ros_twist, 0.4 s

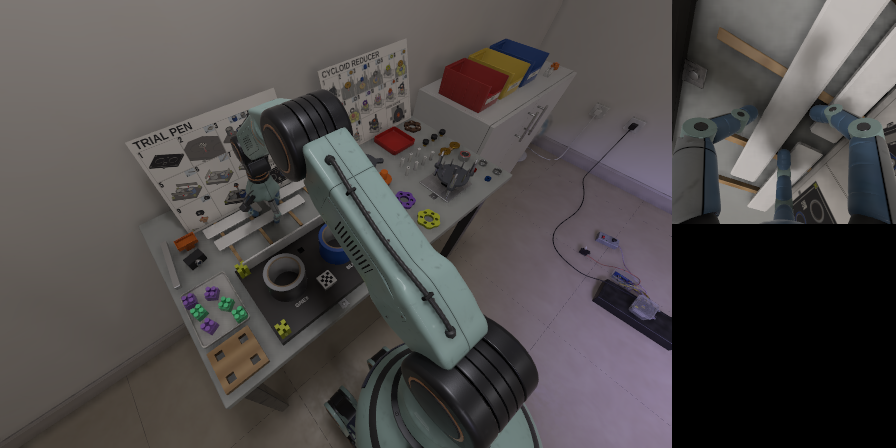R 602 -27 24, 0 0 -100, 100 0 0, 68, tips 0 -42 147, 36 21 147, -36 21 146. Base. Camera 31 163 710, 46 -38 -80, -63 -78 0

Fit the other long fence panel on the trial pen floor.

twist: {linear: {x: 0.000, y: 0.001, z: -0.013}, angular: {x: 0.00, y: 0.00, z: 0.00}}
gripper: {position: 0.068}
thumb: {thumb_x: 0.000, thumb_y: 0.000, thumb_z: 0.000}
index: {index_x: 0.000, index_y: 0.000, index_z: 0.000}
middle: {middle_x: 0.000, middle_y: 0.000, middle_z: 0.000}
cmd_vel: {linear: {x: 0.000, y: 0.000}, angular: {z: 0.000}}
